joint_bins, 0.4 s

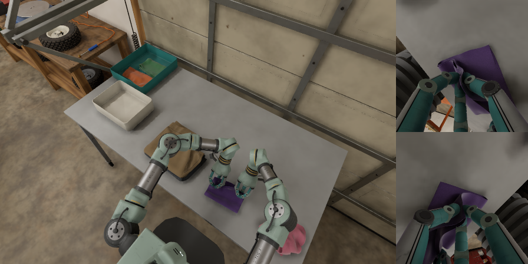R joints 102 3 -123 57 -81 114 -1, 500 -51 866, -48 -5 -88, -87 -9 48, 0, tips 0 -12 147, 4 2 149, -6 2 149. L joints 99 16 -112 73 -87 110 20, 474 82 864, -48 -5 -88, 87 9 -48, 3, tips 0 6 149, 9 -7 148, -7 -8 147. Torso joints 271. Base. Camera 86 -95 1959, 45 33 -83, 59 -81 0

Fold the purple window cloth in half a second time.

122 119 121 105 126 141 108 5 128 128 128 128 128 128 128 128 128 124 124 125 115 129 135 116 0 128 128 128 128 128 128 128 128 128 128 128 128 128
